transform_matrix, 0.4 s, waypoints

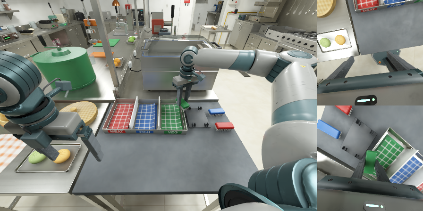R 559 -386 98, 0 -1 -100, -3 100 -1, 37. L 395 111 188, 1 0 -100, -44 -90 0, 128. Base. Camera 132 -37 543, 68 -32 -66, -42 -91 0
right matrix: -1.000 -0.026 -0.002 0.559 -0.026 1.000 -0.008 -0.386 0.002 -0.008 -1.000 0.098; gripper: 0.037
left matrix: 0.898 -0.439 0.008 0.395 -0.439 -0.898 -0.003 0.111 0.008 -0.001 -1.000 0.188; gripper: 0.128
base: 0.000 0.000 0.000

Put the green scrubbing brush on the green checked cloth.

right matrix: -0.952 0.307 -0.002 0.566 0.307 0.952 -0.003 -0.326 0.001 -0.003 -1.000 0.086; gripper: 0.027
left matrix: 0.898 -0.440 0.008 0.395 -0.440 -0.898 -0.003 0.111 0.009 -0.001 -1.000 0.188
